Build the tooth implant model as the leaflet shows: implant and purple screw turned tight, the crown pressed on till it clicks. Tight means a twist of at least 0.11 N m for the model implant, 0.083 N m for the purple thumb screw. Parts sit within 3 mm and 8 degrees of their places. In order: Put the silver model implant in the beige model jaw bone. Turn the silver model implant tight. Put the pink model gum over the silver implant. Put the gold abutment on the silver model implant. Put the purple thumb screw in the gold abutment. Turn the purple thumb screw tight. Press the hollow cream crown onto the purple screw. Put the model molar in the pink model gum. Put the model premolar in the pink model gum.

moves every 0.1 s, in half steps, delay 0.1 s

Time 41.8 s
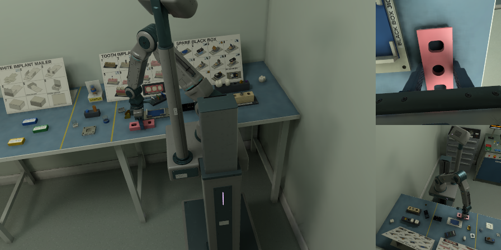C538 R410754574500600500512500401050e449619551

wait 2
R500484500
R500464500
R503438500
R509418505
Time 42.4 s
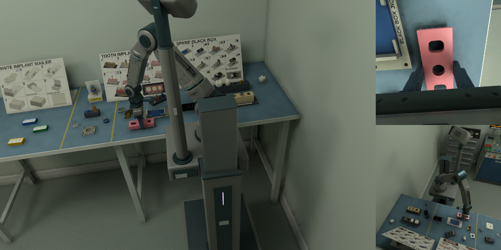C538 R410751574500600500512500401050e451616550

R529408515
R553412529
R584440545
R603470557
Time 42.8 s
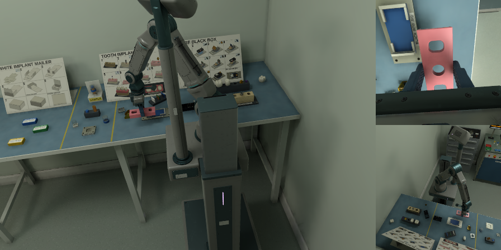C538 R416732578500600500512500401050e465606545

R612490562
R613498563
R613500563
R614500561
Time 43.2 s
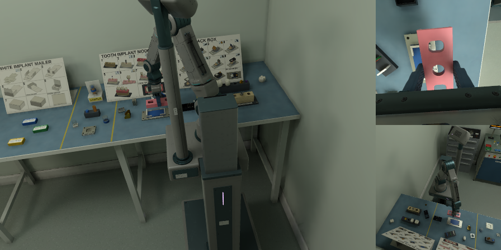C538 R440728591500600500512500401050e479601548

R614500559500502500500
R617500555
R619500549e538500517
R621500543e537500514
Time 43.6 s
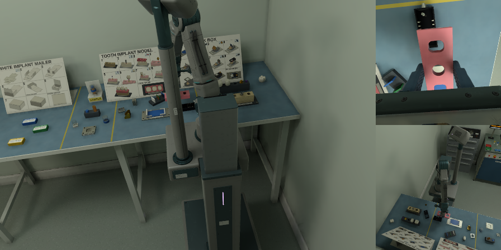C538 R465728604499600500511500401050e489600553

R624500536e540500514
R627500528
R628498518
R627498513
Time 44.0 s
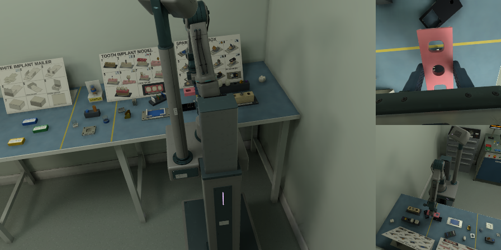C538 R492728612499600500511500401050e498601556

R628500508
R629500507
R629500504
R627500503
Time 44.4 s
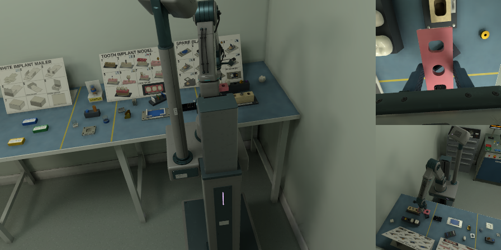C538 R521728615499600500511500401050e509601559

R624506503
R613516505
R582534503
R547546501
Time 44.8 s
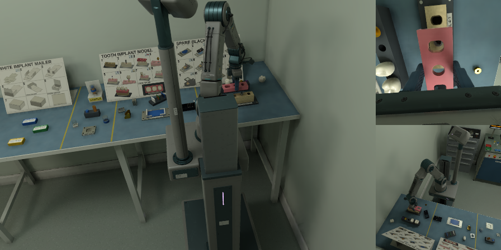C538 R548730615499600500511500401050e520605563

R520542500
R504528501
R500512500
hold
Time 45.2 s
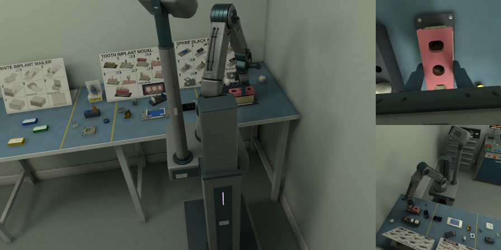C538 R554739615500600500511500401050e526609569

R500500500
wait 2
R498502499
R497506500498498499500
R499506502
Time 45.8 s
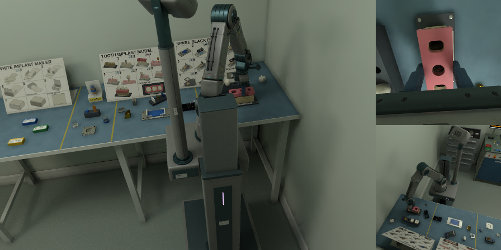C538 R554739615500600500511500401050e526610569

R500506500500500500500
R501508498
R500510500
R499510502
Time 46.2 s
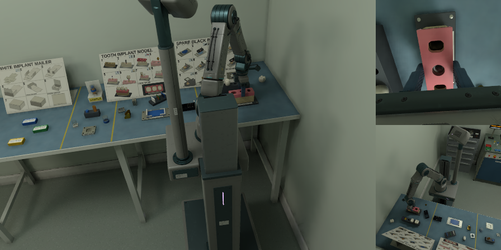C538 R554741615500600500512500401050e526611571

R500510500
R500510500
R500508500
hold
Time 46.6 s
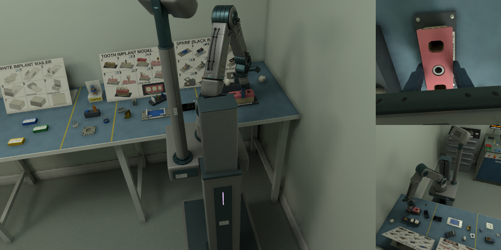C538 R554744616500600500512500401050e527612572

hold
R500502500500500500517
hold
hold
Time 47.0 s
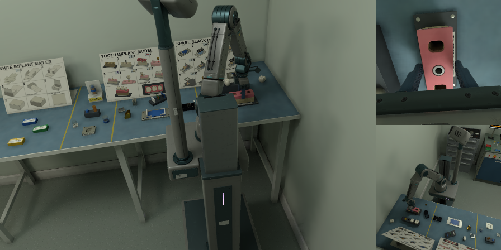C538 R554744616500600500512500401068e527612572

hold
R498496499
R498484499
R500470503e484488488
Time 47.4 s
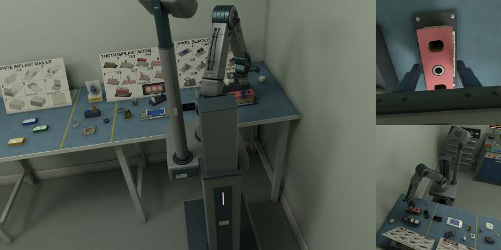C538 R554743616500600500512500401067e527612572

R503458515
R504454534
R508466565
R511482590500500500463
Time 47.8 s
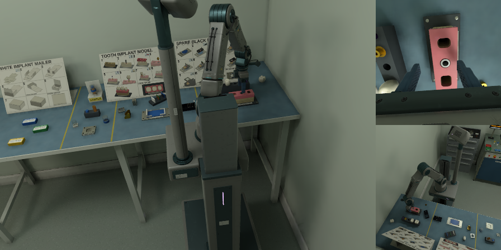C538 R555735621500600500512500401067e524609569

R511496603
R512502601
R511506587500500500500
R508512567
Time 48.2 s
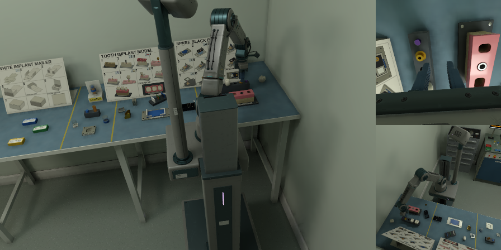C538 R557734642500600500512500401030e525617580

R505516539
R502516517
R501510506
hold
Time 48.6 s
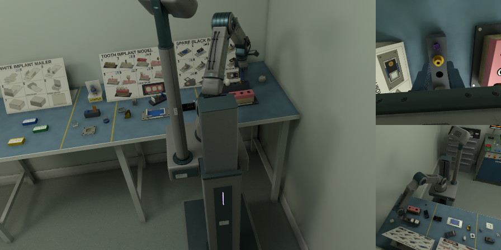C538 R558737650500600500512500401030e527624586

hold
hold
R501510498
R501522498
R501524498
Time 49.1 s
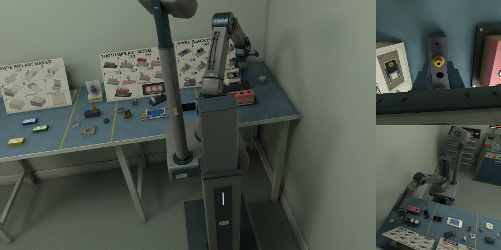C538 R558738650500600500512500401030e527624587

R502516501500502500500
R500510500
hold
hold
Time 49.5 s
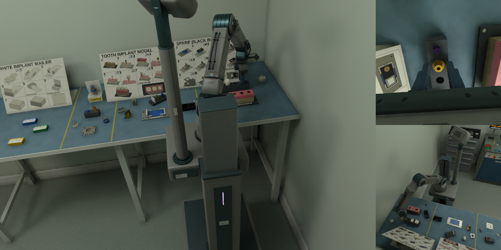C538 R558742650500600500511500401030e528626588

R500500500500500500477
hold
hold
hold
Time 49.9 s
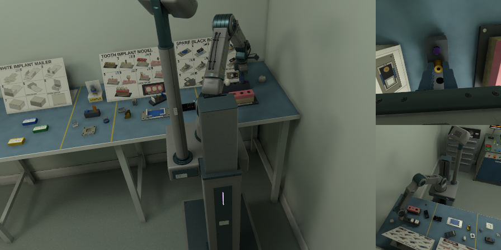C538 R558742650500600500511500401014e528627588

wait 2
R500486500e490494497
R500472497
R499462492
R498456480500498500500
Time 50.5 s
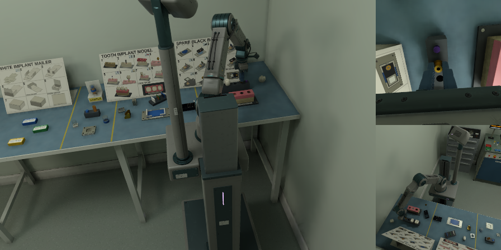C538 R558739650500600500511500401014e527625587

R494460449
R488468417500496500500
R486482395500494500500
R485494392499492502500
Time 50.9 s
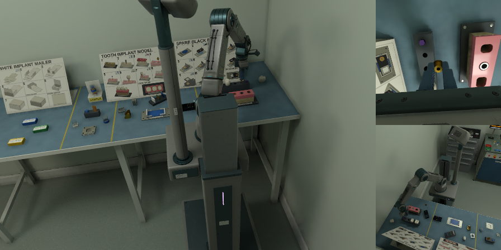C538 R557731639500600500513500401014e525616578

R488506405497494500500
R490512421498496499500
R494518449
R497518478
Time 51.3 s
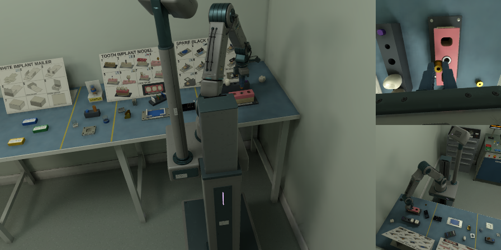C538 R554731618500600500517500401014e524607566

R499512494499498502500
hold
R501500498500500500500
hold
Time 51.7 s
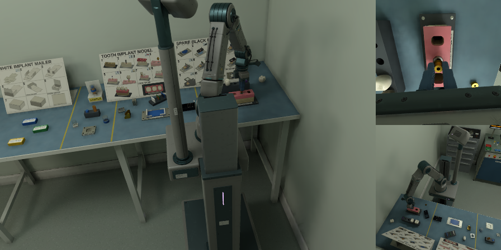C538 R554734615500600500518500402014e525607566

hold
R502502501
R502506501
R502512501
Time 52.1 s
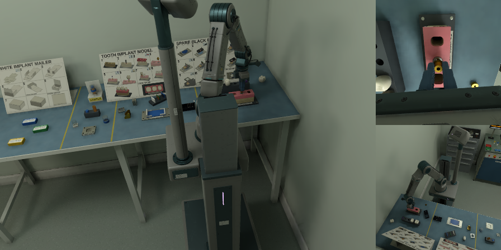C538 R554734615500600500518500402014e525607566

R500516500
R500516500
R500512500
R500508500
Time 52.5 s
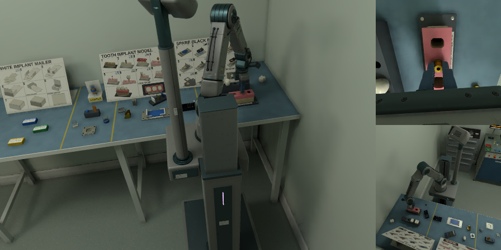C538 R554738615500600500518500402014e526609568

hold
hold
R500500500
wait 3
R500500500500500500517
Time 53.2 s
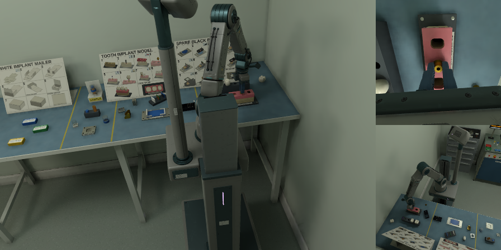C538 R554738615500600500518500402014e526609568

hold
hold
hold
R500494500
R500482500
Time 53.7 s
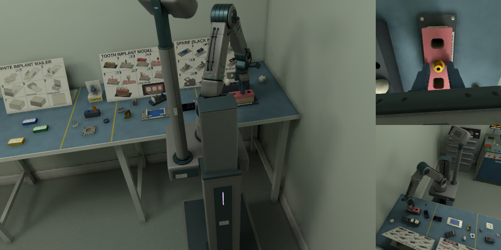C538 R554738615500600500518500402031e526609568

R501468508500500500497
R509462530500500500507
R520464556500502500500
R529478583500504500500
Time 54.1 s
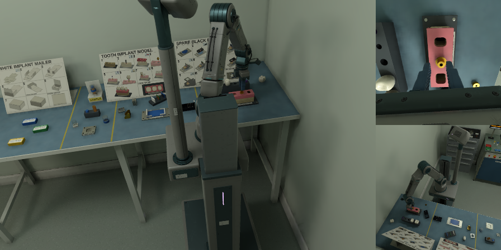C538 R555732618500600500518500402028e525608566

R535492601500506500500
R536504607500506500500
R533516597500506500500
R527532577501504498500
